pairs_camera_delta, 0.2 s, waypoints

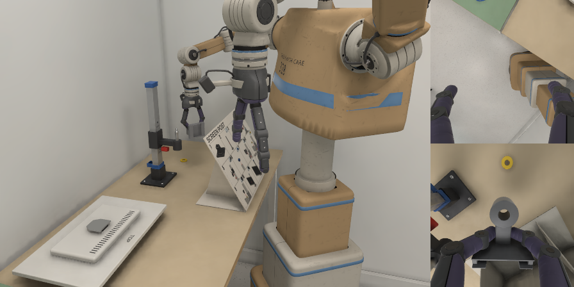R -92 -62 1537, 3 93 36, 83 -22 51, 15, tips 0 -15 145, 0 17 146. L 62 9 659, 3 93 36, -25 -34 91, 126, tips 0 75 146, 0 -74 147. Base. Camera 1447, -3 -93 -36

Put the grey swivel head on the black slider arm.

R: position x=-4 y=-6 z=-18 rotation rx=-0.3 ry=-8.4 rz=-3.3 grip=-15 thumb thumb_x=+0 thumb_y=+30 thumb_z=-18 index index_x=+0 index_y=-44 index_z=-29 | L: position x=+0 y=+1 z=+0 rotation rx=+0.0 ry=-0.1 rz=+0.1 | base forward=+0 left=-1 turn_left=+0.0
